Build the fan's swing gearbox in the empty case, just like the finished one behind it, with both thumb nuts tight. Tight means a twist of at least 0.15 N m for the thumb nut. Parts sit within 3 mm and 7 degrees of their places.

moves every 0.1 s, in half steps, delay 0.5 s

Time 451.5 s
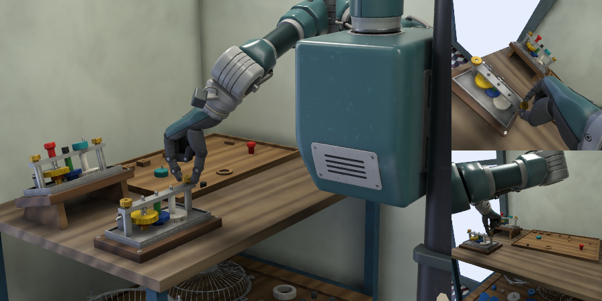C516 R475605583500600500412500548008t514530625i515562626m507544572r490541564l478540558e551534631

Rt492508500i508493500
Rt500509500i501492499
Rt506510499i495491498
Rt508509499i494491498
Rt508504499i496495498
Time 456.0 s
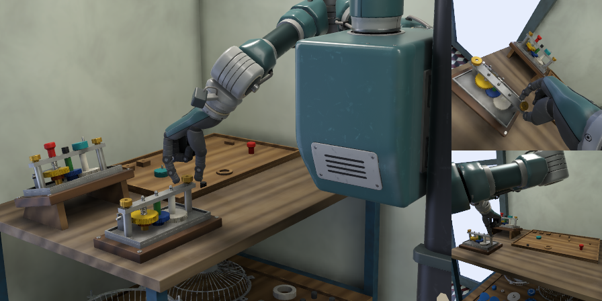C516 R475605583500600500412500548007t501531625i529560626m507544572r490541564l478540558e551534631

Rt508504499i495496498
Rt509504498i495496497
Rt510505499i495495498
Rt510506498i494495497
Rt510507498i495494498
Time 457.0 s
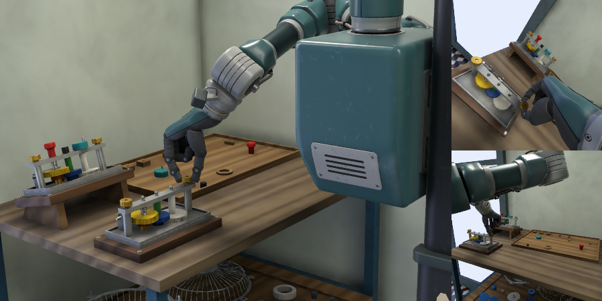C516 R475605583500600500412500548006t510531624i519560625m507544572r490541564l478540558e551534631

Rt493498500i506501500
Rt487503500i512497500
Rt486507500i514493500
Rt490508499i509493499
Rt498509499i502492499
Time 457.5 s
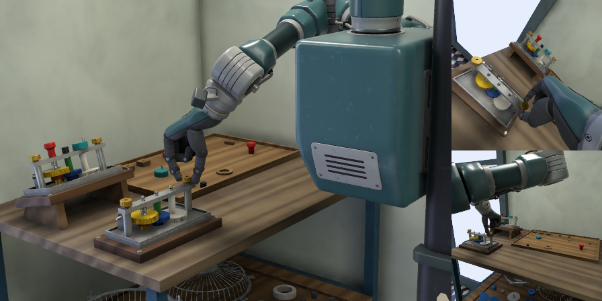C516 R475605583500600500412500548012t516527625i515564626m507544572r490541564l478540558e551534631

Rt505509499i496491498
Rt508509499i494491498
Rt508505500i496495499
Rt508504500
Rt508504500i496496498
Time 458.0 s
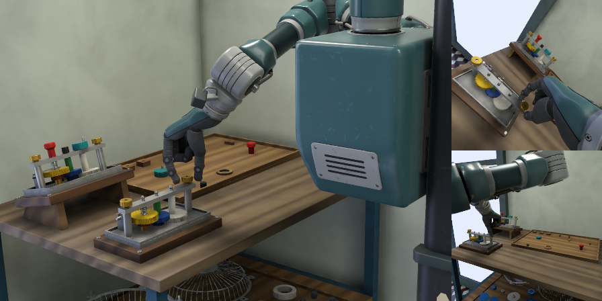C516 R475605583500600500412500548004t500532624i530559625m507544572r490541564l478540558e551534631

Rt509504499i495496498
Rt510504498i494496497
Rt510505498i494495497
Rt510506498i495494497
Rt509507498i496493498
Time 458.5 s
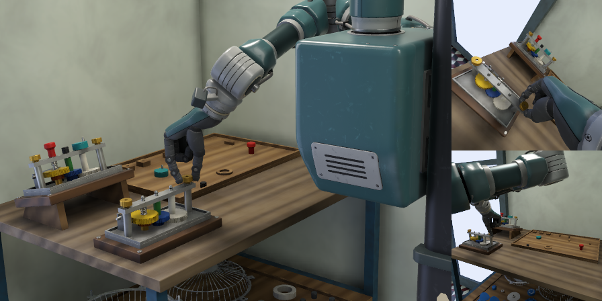C516 R475605583500600500412500548000t504535624i526556626m507544572r490541564l478540558e551534631

hold
Rt504498500i498502500
Rt502495500i499504500
Ri499505500
Rt496497500i504503500
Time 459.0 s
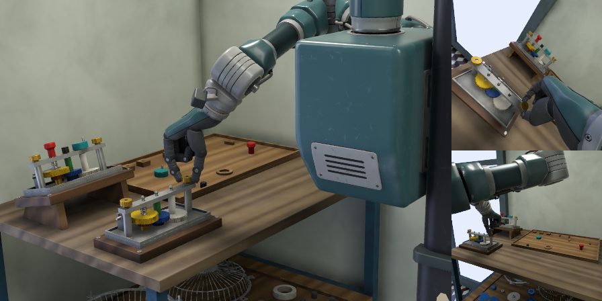C516 R475605583500600500412500548006t511531624i518560625m507544572r490541564l478540558e551534631

Rt489501500i510499500
Rt485505500i514495500
Rt487508500i512493500
Rt495508499i505492499
Rt503509499i498491498
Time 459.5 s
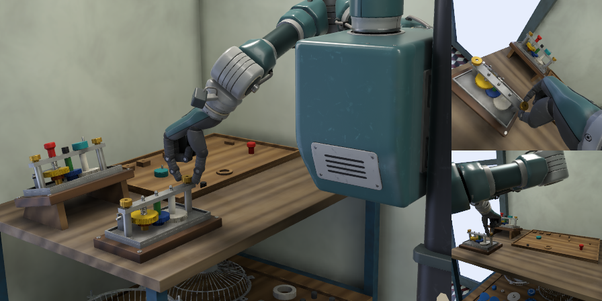C516 R475605583500600500412500548013t516526624i515565626m507544572r490541564l478540558e551534631

Rt508510499i494490498
Rt508505500i494494498
hold
Rt508504500i496496498
Rt509504499i496496498
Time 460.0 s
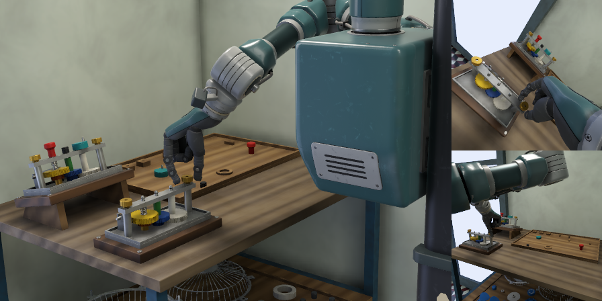C516 R475605583500600500412500548002t500534624i530558625m507544572r490541564l478540558e551534631

Rt509504499i495496498
Rt510505498i494495498
Rt510506498i494495498
Rt509507497i495494497
Rt508508497
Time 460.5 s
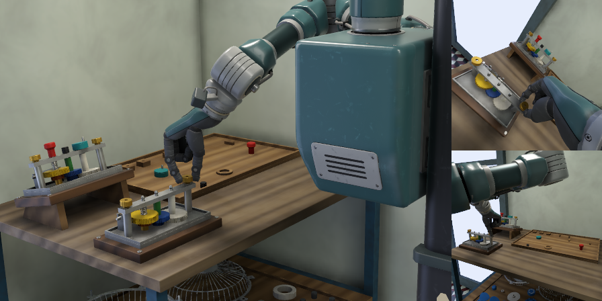C516 R475605583500600500412500548001t504534625i525556625m507544572r490541564l478540558e551534631

Rt504500500i498501500
Rt502497500i499503500
Rt502495500i500505500
Rt498496500i502504500
Rt492499500i508501500
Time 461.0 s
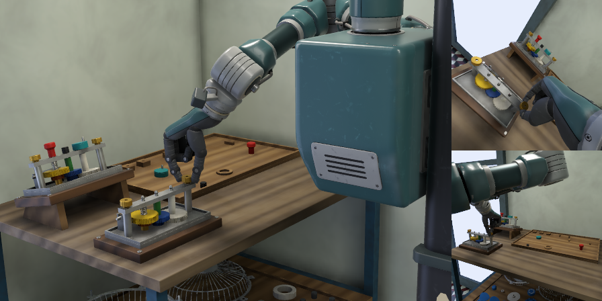C516 R475605583500600500412500548007t513530624i516561625m507544572r490541564l478540558e551534631

Rt486504500i512496500
Rt486508500i513493500
Rt492508500i507492500
Rt500509500i500492499
Rt506509499i495491498
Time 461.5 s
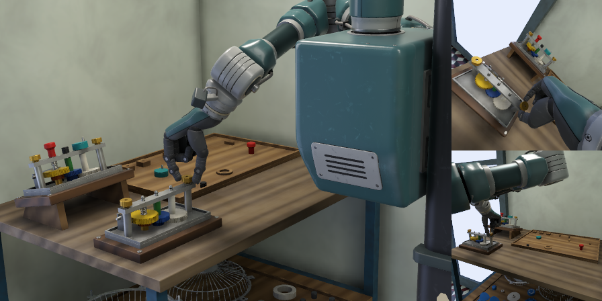C516 R475605583500600500412500548014t515526624i516566625m507544572r490541564l478540558e551534631

Rt508509499i495491498
Rt508504500i496495499
Ri496496498
Rt509503499
Rt509504498i495496497
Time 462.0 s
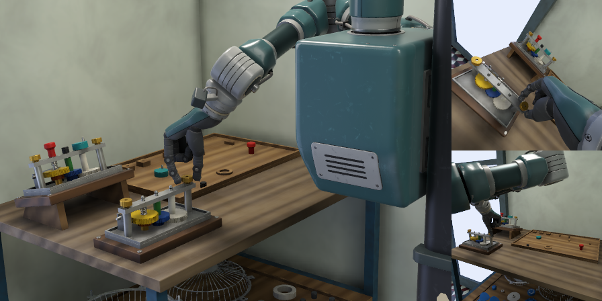C516 R475605583500600500412500548000t501535625i529556625m507544572r490541564l478540558e551534631

Rt510505498i495496498
Rt510505498i494495498
Rt510506498i495494498
Rt509507498i496493498
hold
